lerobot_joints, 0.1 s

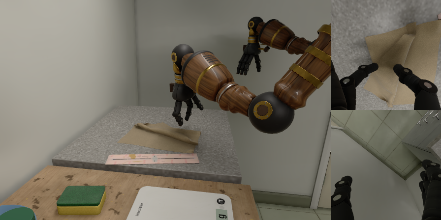R joints 53 0 61 0 -114 -90, 700 -237 186, 0 0 -100, 0 100 0, 126, tips 0 -75 145, 23 74 147, 0 74 147, -23 74 147. L joints 19 21 94 28 -109 -65, 555 343 74, 7 -11 -99, -35 93 -13, 28, tips 0 24 145, 23 -101 131, 0 -22 146, -23 -100 131. Torso joints 859. Camera -72 866 373, 78 -55 -31, -57 -82 0
{"right_j1.pos": 52.6, "right_j2.pos": 0.0, "right_j3.pos": 61.4, "right_j4.pos": 0.0, "right_j5.pos": -114.0, "right_j6.pos": -90.0, "right_grip.pos": 100, "right_thumb_x.pos": 0.0, "right_thumb_y.pos": -75.3, "right_thumb_z.pos": 145.1, "right_index_x.pos": 23.0, "right_index_y.pos": 73.6, "right_index_z.pos": 146.7, "right_middle_x.pos": 0.0, "right_middle_y.pos": 73.6, "right_middle_z.pos": 146.7, "right_ring_x.pos": -23.0, "right_ring_y.pos": 73.6, "right_ring_z.pos": 146.7, "left_j1.pos": 19.4, "left_j2.pos": 21.2, "left_j3.pos": 94.3, "left_j4.pos": 28.1, "left_j5.pos": -108.7, "left_j6.pos": -65.2, "left_grip.pos": 22, "left_thumb_x.pos": 0.0, "left_thumb_y.pos": 23.5, "left_thumb_z.pos": 144.7, "left_index_x.pos": 23.0, "left_index_y.pos": -100.6, "left_index_z.pos": 131.0, "left_middle_x.pos": 0.0, "left_middle_y.pos": -22.1, "left_middle_z.pos": 146.4, "left_ring_x.pos": -23.0, "left_ring_y.pos": -100.1, "left_ring_z.pos": 131.5, "t1.pos": 859.3}

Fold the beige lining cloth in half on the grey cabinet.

{"right_j1.pos": 52.7, "right_j2.pos": 0.0, "right_j3.pos": 61.2, "right_j4.pos": 0.0, "right_j5.pos": -114.0, "right_j6.pos": -90.0, "right_grip.pos": 100, "right_thumb_x.pos": 0.0, "right_thumb_y.pos": -75.3, "right_thumb_z.pos": 145.1, "right_index_x.pos": 23.0, "right_index_y.pos": 73.6, "right_index_z.pos": 146.8, "right_middle_x.pos": 0.0, "right_middle_y.pos": 73.6, "right_middle_z.pos": 146.8, "right_ring_x.pos": -23.0, "right_ring_y.pos": 73.6, "right_ring_z.pos": 146.8, "left_j1.pos": 27.2, "left_j2.pos": 15.7, "left_j3.pos": 84.9, "left_j4.pos": 19.5, "left_j5.pos": -109.9, "left_j6.pos": -83.1, "left_grip.pos": 22, "left_thumb_x.pos": 0.0, "left_thumb_y.pos": 23.7, "left_thumb_z.pos": 144.7, "left_index_x.pos": 23.0, "left_index_y.pos": -103.1, "left_index_z.pos": 128.5, "left_middle_x.pos": 0.0, "left_middle_y.pos": -22.2, "left_middle_z.pos": 146.3, "left_ring_x.pos": -23.0, "left_ring_y.pos": -103.0, "left_ring_z.pos": 128.6, "t1.pos": 859.4}
